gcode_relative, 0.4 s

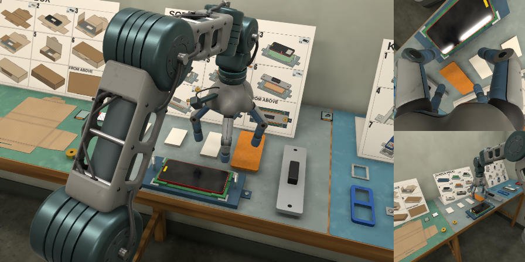R 665 55 88, 0 0 -100, 90 44 0, 113, tips 0 -66 157, 66 0 158, 0 66 158, -66 0 157. Camera 21 -275 647, 67 43 -60, 55 -83 2

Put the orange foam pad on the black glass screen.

G91 G1 X39.4 Y-11.8 Z-9.1 A0.3 B0.2 C16.1 S113.6
M100 (thumb) 0.0 -1.2 0.0
M100 (index) 0.9 0.0 0.0
M100 (middle) 0.0 1.1 0.4
M100 (ring) -0.9 0.0 0.0
